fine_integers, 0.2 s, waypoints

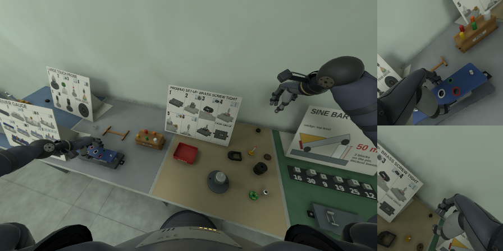R 521 -359 332, 0 0 -100, 98 -18 0, 29, tips 15 25 125, 24 69 126, 7 69 125, -10 40 66, -21 39 59. L 456 499 69, -1 0 -100, -96 27 1, 52, tips 15 -13 124, 24 -80 125, 6 -80 126, -10 -43 56, -22 -42 51. Base. Head 0 50. Camera 128 1 677, 64 0 -77, 0 -100 0
52096,-35938,33241,-24071,-20152,14,2873,1538,2522,12453,2418,6906,12556,665,6884,12503,-983,4014,6591,-2094,3866,5910,45637,49911,6913,18928,-24980,-10,5178,1487,-1307,12443,2393,-7985,12548,641,-7985,12559,-992,-4294,5609,-2179,-4221,5091,0,0,0,-7,8710

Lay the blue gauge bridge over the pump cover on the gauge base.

52050,-35980,33243,-24070,-20152,4,2870,1528,2529,12454,2415,6910,12554,667,6899,12490,-988,4022,6575,-2116,3874,5873,45515,49662,6991,18891,-25000,-28,3690,1705,-4790,11546,2174,-6157,12235,530,-6153,12010,-1009,-4279,5598,-2143,-4222,5081,5,0,4,0,8710
